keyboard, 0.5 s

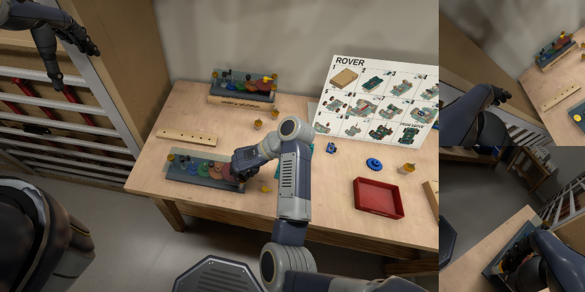R 74 601 294, 0 100 1, -100 0 -7, 6, tips 14 34 124, 26 60 128, 6 51 125, -9 40 60, -21 40 54. L -286 251 370, 0 100 0, -21 0 -98, 96, tips 15 12 123, 21 -106 124, 4 -106 125, -13 -107 122, -28 -104 102. Base. Head 12 55. Camera 684, 0 82 57, 100 0 0

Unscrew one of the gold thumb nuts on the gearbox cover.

R> d1 s1 q2 x6 thumb 0 1 -1 index -1 -2 0 middle 0 0 -1 ring -1 1 -1 little -1 1 -3
